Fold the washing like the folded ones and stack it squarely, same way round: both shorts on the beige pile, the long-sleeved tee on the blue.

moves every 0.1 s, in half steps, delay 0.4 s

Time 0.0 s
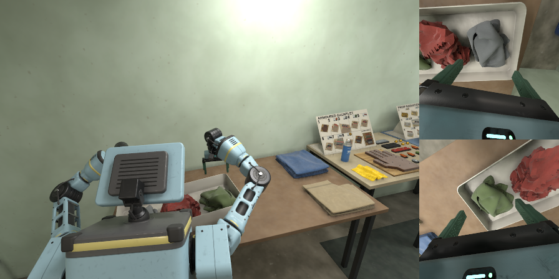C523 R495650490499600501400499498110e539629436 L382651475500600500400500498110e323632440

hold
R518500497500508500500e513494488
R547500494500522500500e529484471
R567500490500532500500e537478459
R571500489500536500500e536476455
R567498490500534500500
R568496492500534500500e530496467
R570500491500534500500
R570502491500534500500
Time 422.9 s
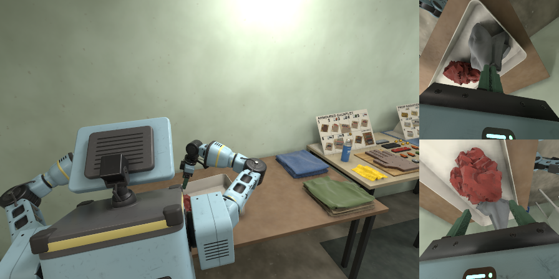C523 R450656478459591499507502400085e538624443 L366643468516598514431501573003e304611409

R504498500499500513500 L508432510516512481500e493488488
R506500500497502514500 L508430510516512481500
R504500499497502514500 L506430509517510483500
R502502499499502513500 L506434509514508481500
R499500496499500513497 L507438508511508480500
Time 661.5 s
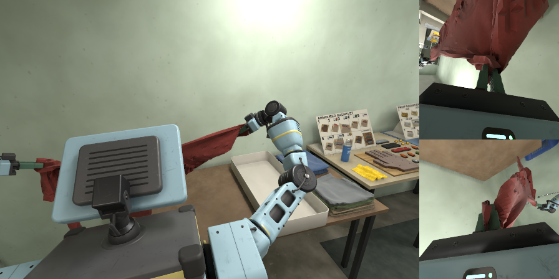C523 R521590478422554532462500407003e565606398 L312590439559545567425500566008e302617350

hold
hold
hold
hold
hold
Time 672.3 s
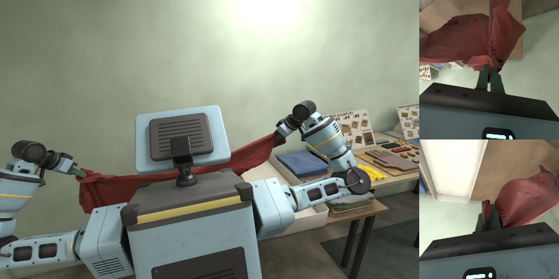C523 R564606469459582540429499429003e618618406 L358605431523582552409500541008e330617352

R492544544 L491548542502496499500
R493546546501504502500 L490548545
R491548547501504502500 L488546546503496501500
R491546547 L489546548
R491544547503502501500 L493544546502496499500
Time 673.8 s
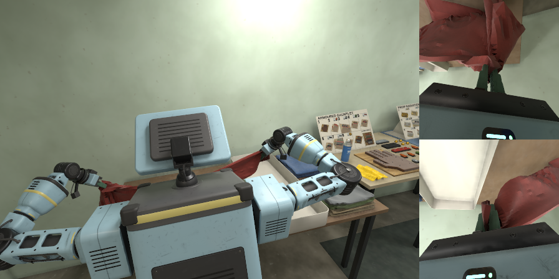C523 R557644505461580545424500435003e615620416 L351643467520580556406500533008e328621364

R493534548503504501500 L491544547504496500500
R493532546503506503500 L492550544504496500500
R490526545 L490544545504496500500
R489526543503504503500 L490542545504496499500
R489524543505504502500 L490544545504494499500
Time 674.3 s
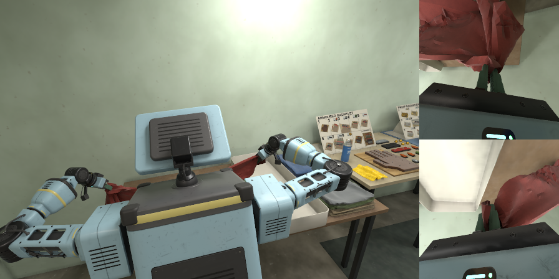C523 R555656517461579546423499436003e612620425 L350655480519579558405500531008e329624374

R490522545505506502500e484500530 L491546542504494500500
R492524544503506503500 L493544542504496500500e507514534
R492524544503504503500 L494544543504496500500
R492522544503504503500 L493538546506494500500
R492528544503504503500 L494550543504496499500
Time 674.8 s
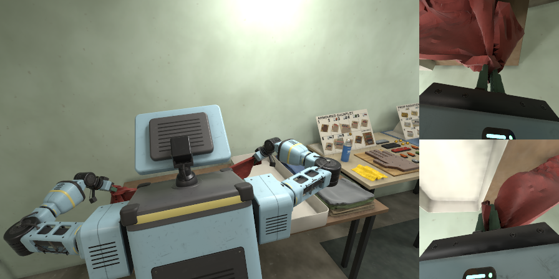C523 R553663529461577551420500439003e608621433 L347668492518577561404500528008e330629383

R491522547505504502500 L492546544504496500500
R489522548505504502500 L490546545504494500500
R488524546503504503500 L492546544504494500500
R490524545503504503500 L492544544504496500500
R491524547503506503500 L492544544504496500500e522520543
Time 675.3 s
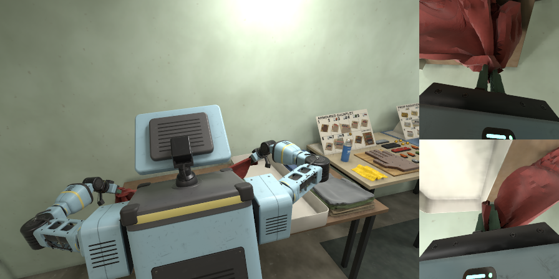C523 R550670542461574555418500443003e602623442 L346680504516575564403500524008e333634393

R490526545503506501500 L492544544506496498500
R492526544504504500500 L493544546506494498500
R494524543505504502500 L493546546504494500500
R493524546503504503500 L493544546504496500500
R492522544503504503500 L493540542504496500500
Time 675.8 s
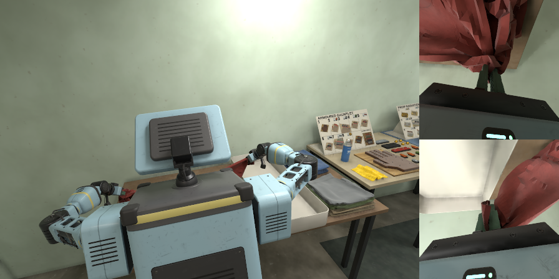C523 R547677554462572558416499446003e593627451 L344692516514572568402500521007e339641405

R494514528 L494528524
R499504509
hold
hold
hold
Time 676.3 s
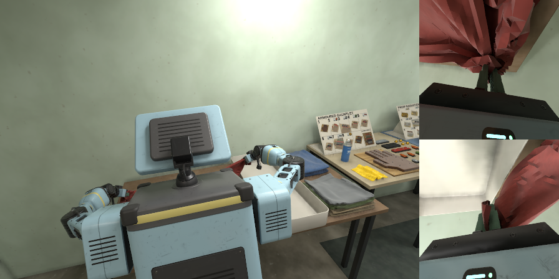C523 R545683566463569561414499448003e584632458 L343704528513570571402500517007e349648416

hold
R500500500
R499500498
hold
hold
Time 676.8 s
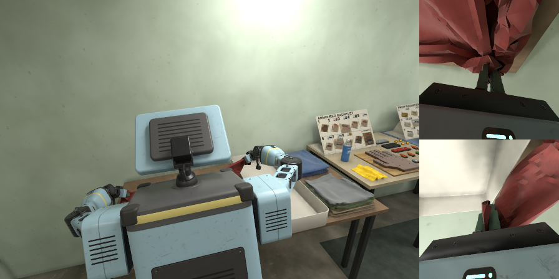C523 R545683566463569562414500449003e584632458 L342704528512570571401500517007e349648416

hold
hold
hold
hold
hold
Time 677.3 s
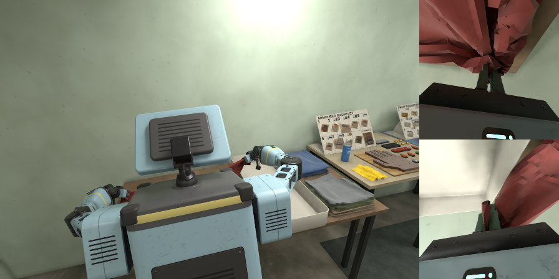C523 R545683566463569562414500449003e584632458 L342704528512570571401500517007e349648416

hold
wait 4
L504520500
L509536501500498500513
L507530501
L501510502500500500500
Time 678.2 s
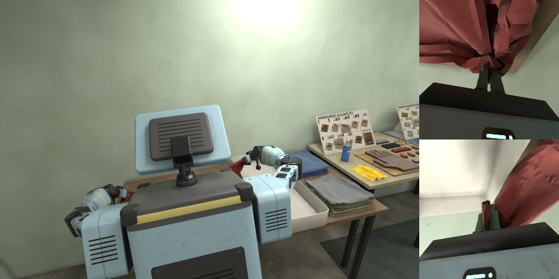C523 R545683566463569562414500449003e584632458 L342704528512570571401500517008e349648416

hold
L502500499500500500520
hold
hold
hold
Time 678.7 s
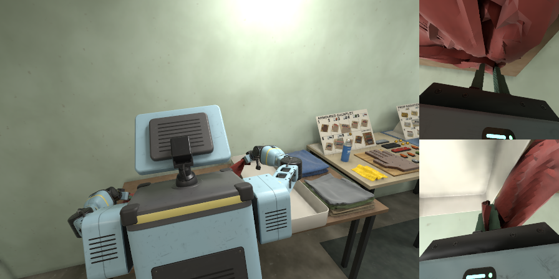C523 R545683566463569562414500449003e584632458 L343710528512570571401500517021e351651417

L500500500500500500520
hold
hold
L500500500
L499496496500500500506
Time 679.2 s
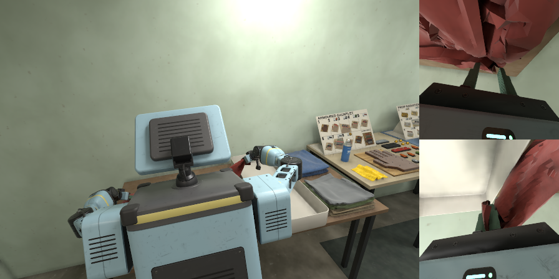C523 R545683566463569562414500449003e584632458 L344710528512570571401500516047e350651417

L498476484
L495456467500500500507
L492446460e453462452
L494448459500500500507
L496448463
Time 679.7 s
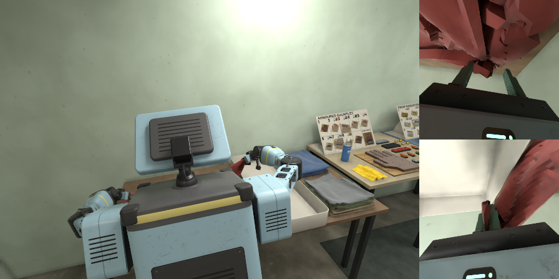C523 R545684566463569562414500449003e584632458 L343709528512570571401500516067e348650415

L497452465
L497470477
L499490492
L500500500
hold
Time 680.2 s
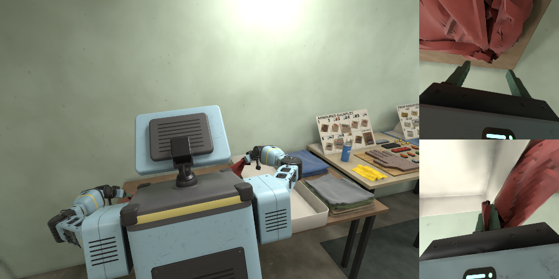C523 R545683566463569562414500449003e584632458 L342695518511569571401500516080e338641402

hold
hold
hold
hold
hold
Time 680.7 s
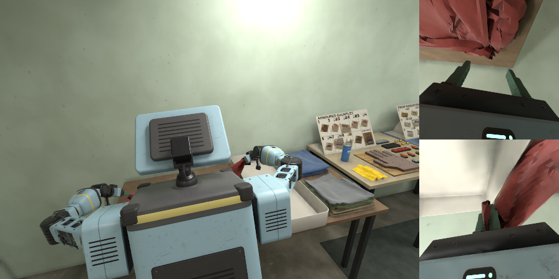C523 R545683566463569562414500449003e584632458 L341692516512569571401500516080e337640401

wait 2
L507496465487496501505
L515490429477490503500
L515482414475486502500
L518482415472486500500
L518484415470488501500
L520482416473488502505
L520482415473486502500e489472468
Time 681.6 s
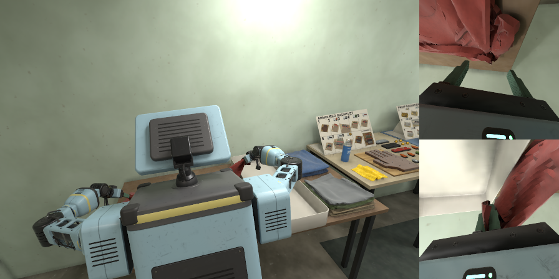C523 R545683566463569562414500449003e584632458 L344690504507578562401501510085e334636394

L521486414472486500500
L521500414471488499500
L520520415471490497500
L519528413471490497500
L520530410471490497500
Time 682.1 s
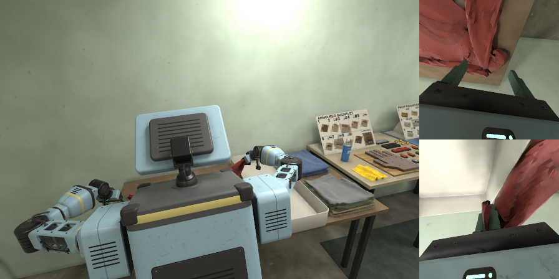C523 R545683566463569562414500449003e584632458 L349686481499591542400500497090e330629384

L522530409473492496500
L522530409473492498500
L522528409473490498500
L520526416475490497500
L511516448483494496500
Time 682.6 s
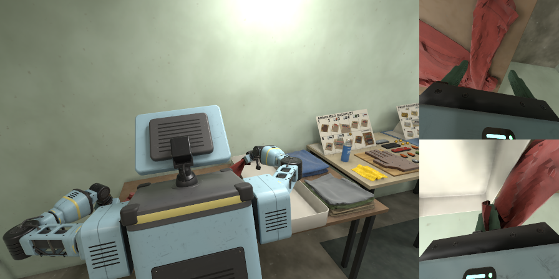C523 R545683566463569562414500449003e584632458 L354692458498599517401500488090e329628377

L505506481493498499500
hold
hold
hold
hold
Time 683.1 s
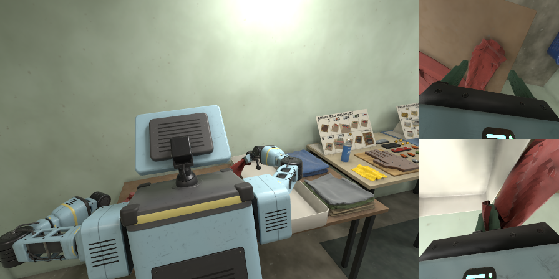C523 R545683566463569562414500449003e584632458 L358697441500600500402500482090e329628371

hold
L502534499500500500510
L503568497500500500520
L504584494
L500578496e502516516
Re501492502 L501560497
L500540500
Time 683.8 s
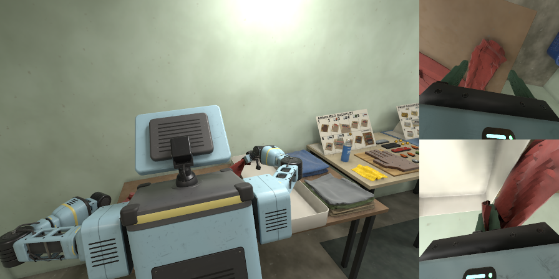C523 R545683566463569562414500449003e584632458 L358702441499600500402499482100e329630373

L499530498
L499528498
L500516500
hold
hold
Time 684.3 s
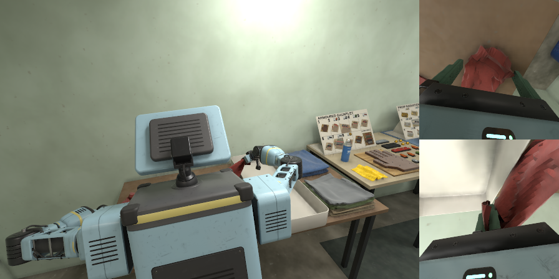C523 R545683566463569562414500449003e585631458 L358719440499600500402499482110e329634376

L502500499500500500486
hold
L500500500
hold
L500500500500500500490
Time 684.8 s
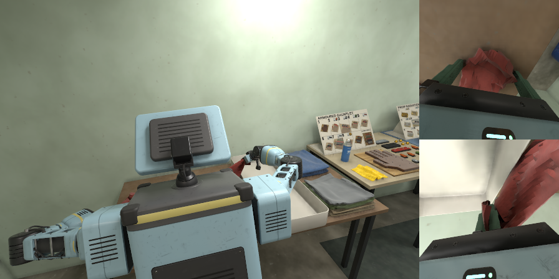C523 R545683566463569562414500449003e584631458 L358722440499600500402500482108e330635377

L500500500500500500490
L500500500500500500497
hold
hold
hold
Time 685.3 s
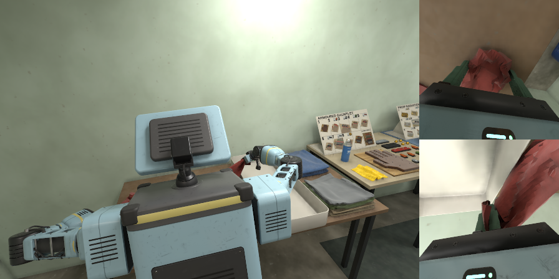C523 R545683566463569562414500449003e584631458 L358722440500600500402500482086e330635377

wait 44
L500500500500500500490
L500500500500500500490
L500500500500500500492
hold
hold
hold
L500500500500500500490
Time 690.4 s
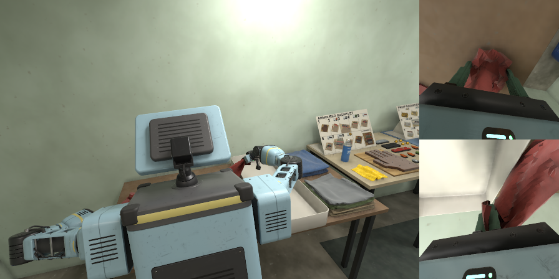C523 R545683566463569562414500449003e584631458 L358722440500600500402500482073e330635377

L500500500500500500490
L500500500500500500497
hold
hold
hold
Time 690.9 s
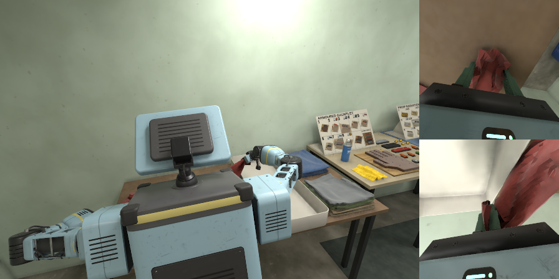C523 R545683566463569562414500449003e584631458 L358722440500600500402500482059e330635377

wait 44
L500500500500500500490
L500500500500500500490
L500500500500500500490
hold
L500500500500500500497
hold
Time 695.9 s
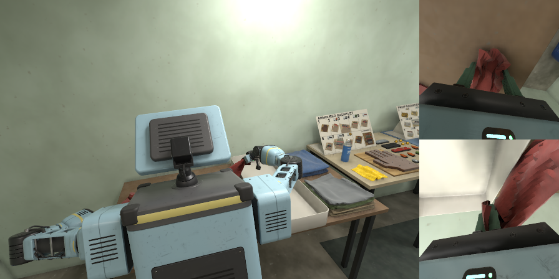C523 R545683566463569562414500449003e584631458 L358722440500600500402500482046e330635377

L500500500500500500490
hold
L500500500500500500497
hold
L500500500500500500490
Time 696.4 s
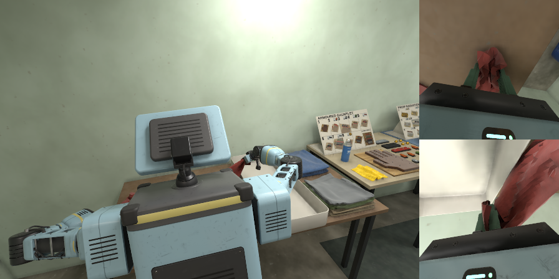C523 R545683566463569562414500449003e584631458 L358722440500600500402500482033e330635377

L500500500500500500490
L500500500500500500497
hold
L500500500500500500493
L500500500500500500493
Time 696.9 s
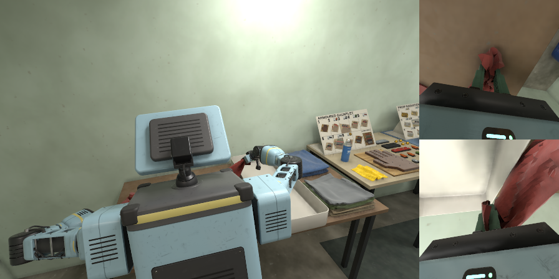C523 R545683566463569562414500449003e584631458 L358722440500600500402500482017e330635377

L499500498500500500495
L499500498500500500495
L500500500500500500495
hold
hold
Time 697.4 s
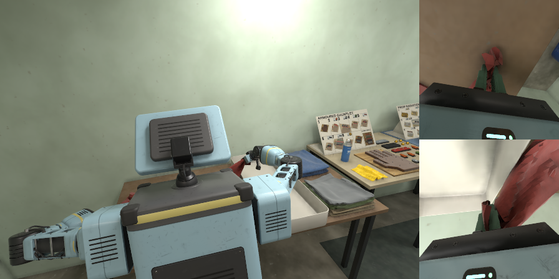C523 R545683566463569562414500449003e584631458 L358722440500600500402500482011e330634377

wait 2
R508496499500504500500 L498476505503500501500
R516492498500506500500 L493450509504500500500
R521490498500506500500 L492438512504500500500
R520492496498504501500 L492438512504500500500
R519492499500504500500 L493440514504500500500
R519490499500506500500 L493442514505500502500
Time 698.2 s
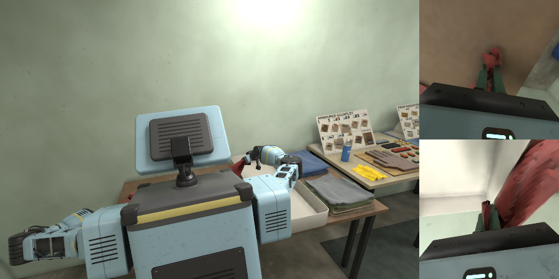C523 R546683566464569562413500450003e586631458 L358718441499600501402499482010e329633375

R519490499500506500500 L494442513505500502500
R519490499500506500500 L493442514504500500500
R519492499500506500500 L490442513504500500500
R521492498500506500500 L489444515507500501500
R525490498501508502500 L480452525510496503500
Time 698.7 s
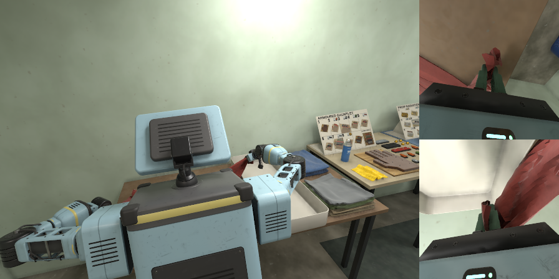C523 R551680565467569564411500454003e588629456 L356702444498600506402499482010e329628372

R531490496501510502500 L469460536514494503500
R533492495503510501500 L463464543517494504500
R534492493503512501500 L461466544517494506500
R534492493503512501500 L461466544517492506500
R535490495502510499500 L462466545517492506500
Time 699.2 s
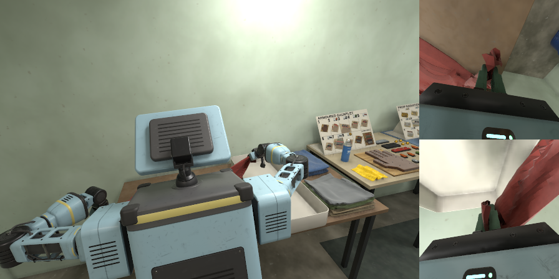C523 R557678565471569566408499460003e591628454 L352688450497599513402500480010e328626370

R533490495502510499500 L462466545519494505500
R535490495503512501500 L461466544519494505500
R534492493503512501500 L459464542517492506500
R534492493501512502500e512488487 L459462542517492506500
R535492495501512502500 L460464544517494504500
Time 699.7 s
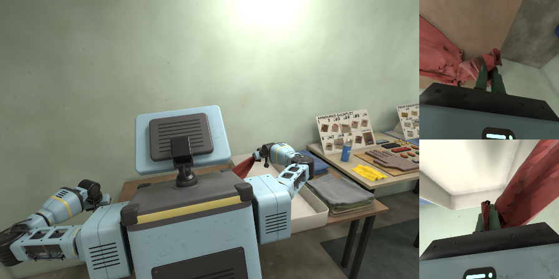C523 R566676563477568570405500469003e595627450 L342678461491596528403499474010e328625371

R530490494503510501500 L460466546519494505500
R532494494504512500500 L456482546520492507500
R535490495504514500500 L451494545520490507500e501498513
R536492492504514500500 L450500546518492508500
R536492492504512500500 L448496549521492509500
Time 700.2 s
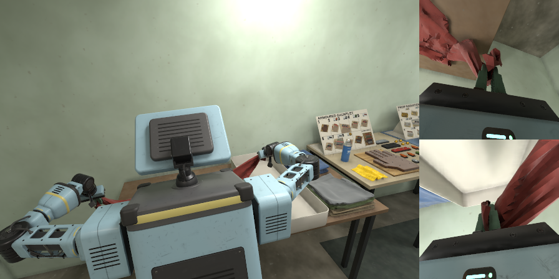C523 R575673562485566574402500480003e599625446 L331669473486589543405500469010e329625374

R536492492504512500500 L450500546521492509500
R536490492506514500500 L450498546522490511500
R536492492507514501500 L450500546522490511500
R536494492505514502500 L447500545521492509500
R536492492504514500500 L447502545519492510500
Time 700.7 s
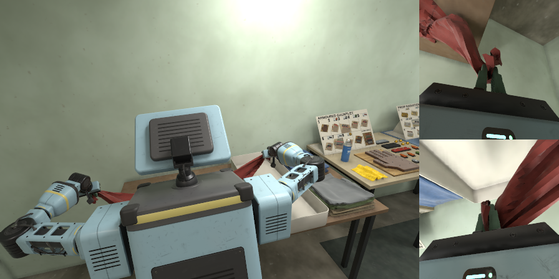C523 R584671560493563578400500491003e602624442 L318667486476579556408499462010e329626379

R531490492504512500500 L450500542518492508500
R520494496 L468500528513494506500
R508498499502504499500
hold
R500500500500500500500
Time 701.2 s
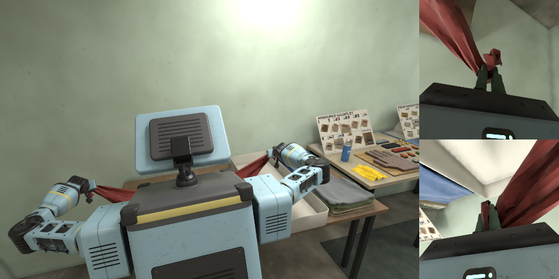C523 R593669558503559581400500504003e605624438 L305668498466565567411499455010e330629386

R500500500
hold
hold
hold
hold
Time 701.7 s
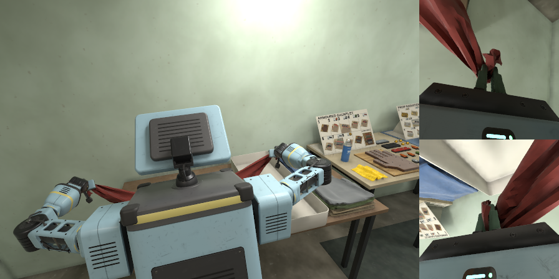C523 R595669557505558581400500507003e605625437 L302668501463562569411500454010e331630386

hold
hold
hold
hold
hold
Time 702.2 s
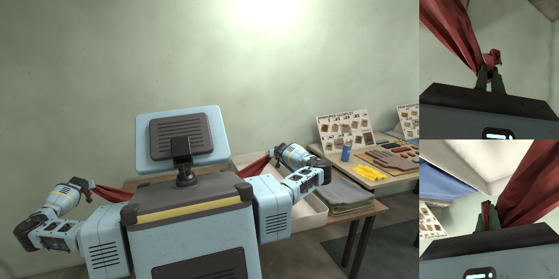C523 R595669557505558581400500506003e605625437 L302668501463562569411500454010e331630386

hold
hold
hold
hold
hold
